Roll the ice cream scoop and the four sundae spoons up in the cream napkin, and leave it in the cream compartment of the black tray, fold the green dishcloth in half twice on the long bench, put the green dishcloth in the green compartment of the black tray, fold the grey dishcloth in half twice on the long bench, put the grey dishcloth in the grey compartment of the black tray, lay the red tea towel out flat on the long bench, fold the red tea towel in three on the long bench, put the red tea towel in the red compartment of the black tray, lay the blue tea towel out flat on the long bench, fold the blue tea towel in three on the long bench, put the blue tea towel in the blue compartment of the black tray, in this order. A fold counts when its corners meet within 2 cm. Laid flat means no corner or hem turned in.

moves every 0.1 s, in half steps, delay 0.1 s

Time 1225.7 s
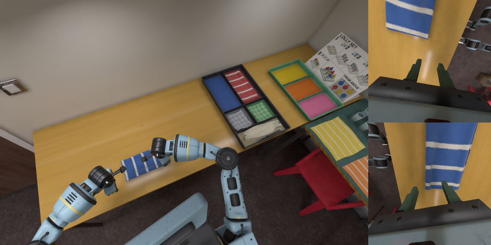C562 R480762327500600500436500577059e555703313 L421760292500600500541500409041e383700225

R487500499500484500508 L493490502
R483500500500476500500 L489486502
R478504500500470500505 L487484501
R477506499500466500500 L484482502
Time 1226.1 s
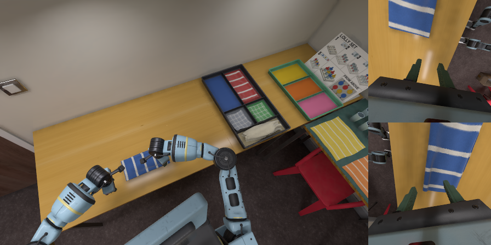C562 R477762327500600500426500568072e553704313 L419757292500600500541500409041e382700225

R477504499500466500505 L484482502
R477502499500466500500 L486482503
R478504502500466500505 L487482501
R478506502500466500500 L485482501
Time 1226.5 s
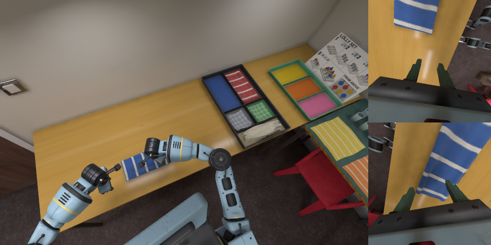C562 R472763327500600500411500546082e548706313 L416753293500600500541500409041e382699224

R478504500500466500505 L485482501
R478504500500466500500 L485482501
R480506501500466500504 L485484501
R478510502499466502500 L485486501
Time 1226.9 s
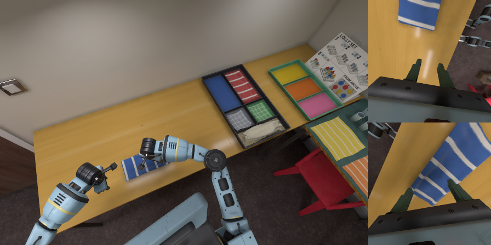C562 R467764328500600500402500522091e543707312 L413749293500600500541500409041e382698223

R476512501499466502500 L487488501
R475514503500466500500 L487490501
R476516506500466500505 L485488501
R477520504500466500500 L483488500
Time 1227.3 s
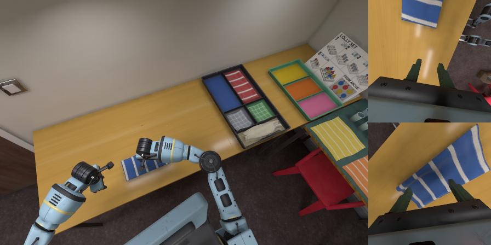C562 R462767328500600499400500496096e538710311 L410747293500600500541500409041e381697222

R475522503502466501500 L483488500
R474522501502466501500 L484488498
R478520502500468500504 L486488499
R481516504500474500500 L490492498
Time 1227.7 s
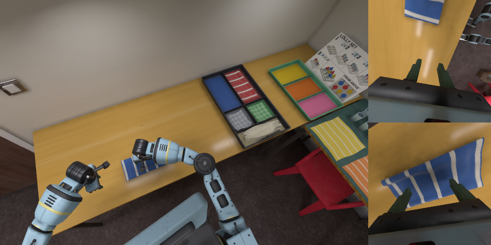C562 R456771328500600500404500470100e532714309 L406744293500600500541500409041e381697221

R488514504500480500500 L492494499
R493518502
R496522500
R498524499
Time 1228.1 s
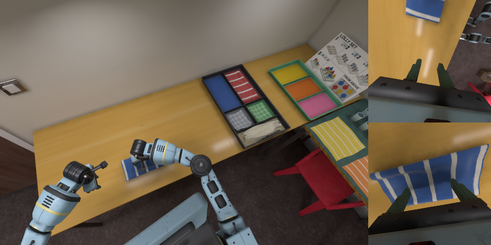C562 R454775329500600499409500459100e528716308 L405743293500600500541500409041e381696220

R499522502
R501512503
hold
R500500500
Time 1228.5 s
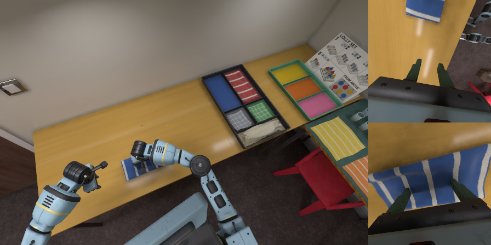C562 R454779329500600499409500459100e528719308 L405743293500600500541500409041e381696220

R500500500
hold
R500502500
R500504500
R500504500
R500504500
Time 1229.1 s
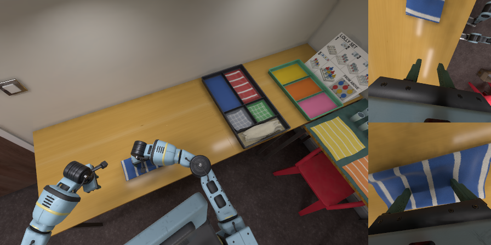C562 R454779329500600500409500460100e528719308 L405743293500600500541500409041e381696220

R500506500500506500500
R500506500500512500500
R501506498500520500500
R501506498500528500500
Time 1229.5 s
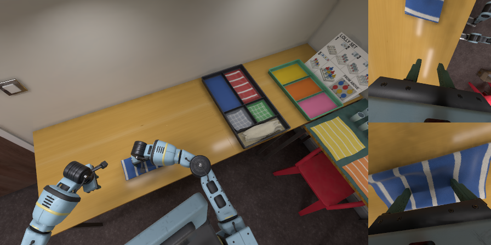C562 R454779329500600500407500463100e528719308 L405743293500600500541500409041e381696220

R501506498500532500500
R501504498500532500500
R501504498500530500500
R501506498500530500500
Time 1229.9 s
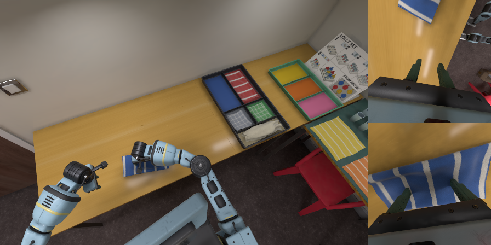C562 R454779329500600500401500484100e528719308 L405743293500600500541500409041e381696220

R501506498500532500500
R501504498499532502500
R503504499499532502500
R503506499498530499500
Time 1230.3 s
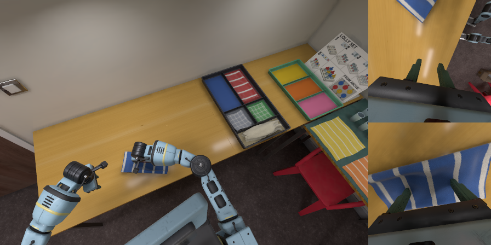C562 R454779329499600501400499507100e529719308 L405743293500600500541500409041e381696220

R501506496498530499500
R501504496500532500500
R501504498500532500500
R501506498500532500500
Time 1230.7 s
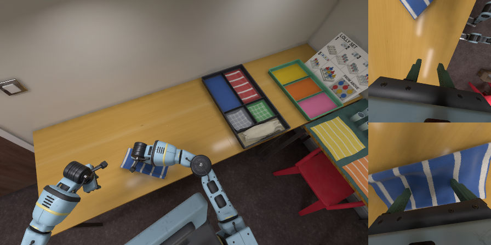C562 R454779328500600500404500529100e529718308 L405743293500600500541500409041e381696220

R501506498500530500500
R503504499500530500500
R503506499499532502500
R503506499499532502500
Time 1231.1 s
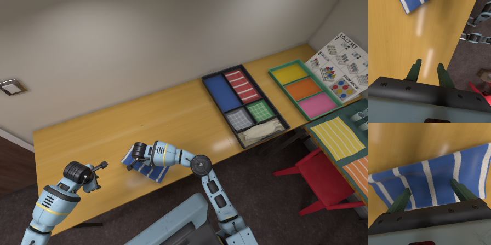C562 R454779328500600500413500549100e529718308 L405743293500600500541500409041e381696220

R501506498500532500500
R501506498500530500500
R501504498500530500500
R501506498500532500500
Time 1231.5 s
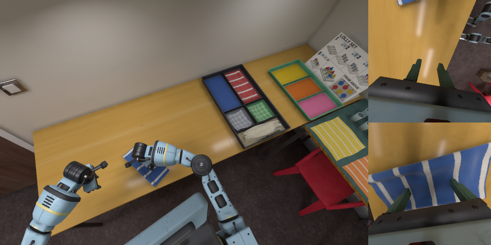C562 R455779327500600500426500568100e529718308 L405743293500600500541500409041e381696220

R501506498502532501500
R501506498502528501500
R501506498500518500500
hold
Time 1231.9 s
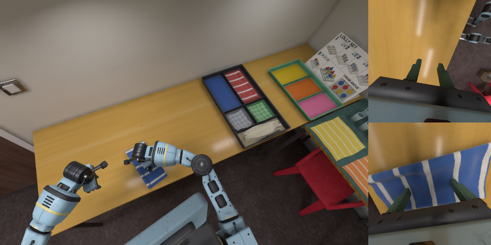C562 R455779327500600501443499582100e530718309 L405743293500600500541500409041e381696220

R500506500
hold
R500506500499504502500
R501506498499514502500
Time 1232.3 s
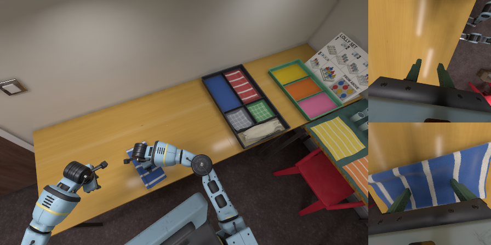C562 R455779327500600500446499584100e530718308 L405743293500600500541500409041e381696220

R500506496499526502500
R500506496502530501500
R499504497502530501500
R501506498500532500500
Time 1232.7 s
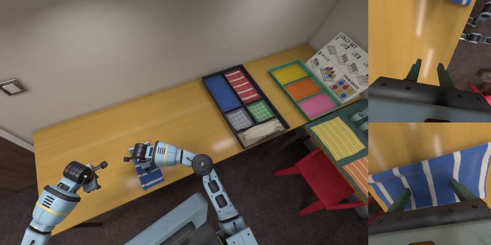C562 R455779327499600501461499592100e530717309 L405743293500600500541500409041e381696220

R501506498500532500500
R501504498500532500500
R499504497499530502500
R499506497501530503500
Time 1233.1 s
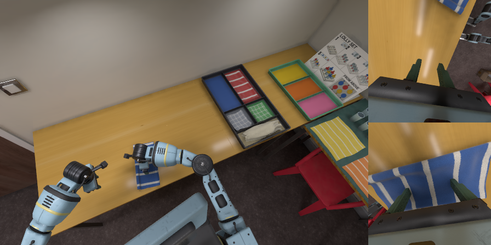C562 R455779326499600500484500599100e530717309 L405743293500600500541500409041e381696220

R501506498502532501500
R503504499500532500500
R501504498500530500500
R501504498500530500500
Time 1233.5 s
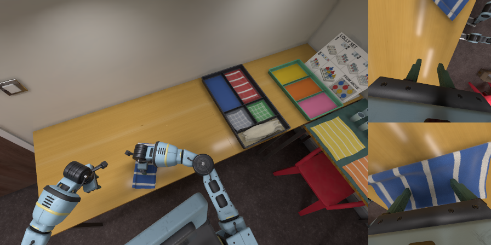C562 R455779326499600500506500600100e531717309 L405743293500600500541500409041e381696220

R501506498500532500500
R501504498500532500500
R501504498501532498500
R501506498501532498500
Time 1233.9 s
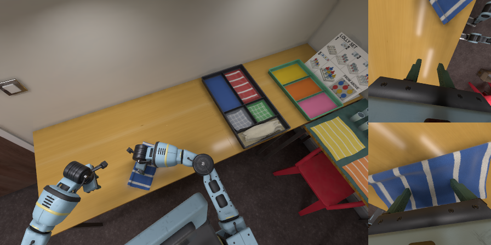C562 R455779325499600501528500596100e531717309 L405743293500600500541500409041e381696220

R503506499500530500500
R503504499500530500500
R502504501500532500500
R501506498500532500500
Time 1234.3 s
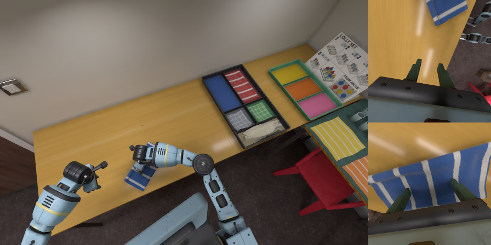C562 R456779325499600501549500587100e531716309 L405743293500600500541500409041e381696220

R501506498500530500500
R503506499500530500500
R503504499500532500500
R503506499498532499500
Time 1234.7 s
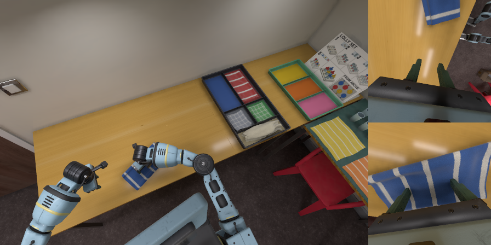C562 R456779325499600501567500574100e532716309 L405743293500600500541500409041e381696220

R501506498498532499500
R501506498500530500500
R501506498500530500500
R503504499500532500500
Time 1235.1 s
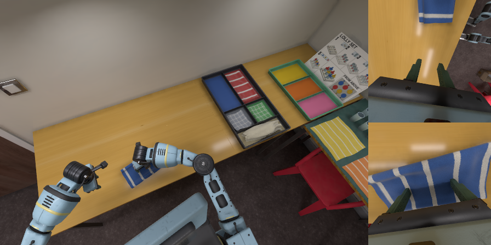C562 R456779324499600501582500557100e531716309 L405743293500600500541500409041e381696220

R503506499498530499500
R501506498498526499500
R501504498500518500500
R500504500500510500500
